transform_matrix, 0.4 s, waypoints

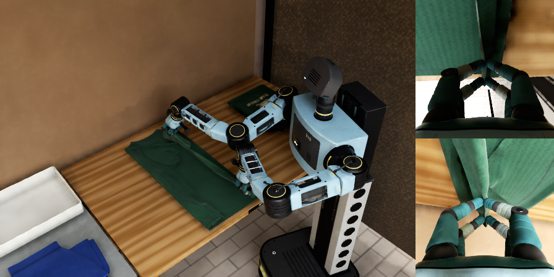R 534 -511 113, 17 -45 -88, 87 48 -8, 0, tips 19 -10 128, 19 5 127, -19 8 128, -19 -8 128. L 319 -70 51, -7 -2 -100, -94 -34 7, 0, tips 19 10 129, 19 -6 127, -19 -8 128, -19 8 128. Base. Camera 821 1074 1364, -22 -74 -64, -95 32 -4
right matrix: -0.460 0.872 0.169 0.534 0.753 0.484 -0.446 -0.511 -0.471 -0.077 -0.879 0.113; gripper: 0.000; thumb: 0.019 -0.010 0.128; index: 0.019 0.005 0.127; middle: -0.019 0.008 0.128; ring: -0.019 -0.008 0.128
left matrix: 0.342 -0.937 -0.068 0.319 -0.940 -0.341 -0.025 -0.070 0.000 0.072 -0.997 0.051; gripper: 0.000; thumb: 0.019 0.010 0.129; index: 0.019 -0.006 0.127; middle: -0.019 -0.008 0.128; ring: -0.019 0.008 0.128
base: 0.000 0.000 0.000

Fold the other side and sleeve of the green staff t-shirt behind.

right matrix: -0.542 0.819 0.187 0.567 0.702 0.564 -0.436 -0.499 -0.462 -0.105 -0.881 0.085; thumb: 0.018 0.012 0.116; index: 0.019 -0.023 0.106; middle: -0.019 -0.024 0.105; ring: -0.019 0.024 0.106
left matrix: 0.341 -0.935 -0.102 0.332 -0.940 -0.338 -0.041 -0.065 0.003 0.110 -0.994 0.043; thumb: 0.019 -0.013 0.115; index: 0.019 0.023 0.107; middle: -0.019 0.024 0.105; ring: -0.019 -0.024 0.105
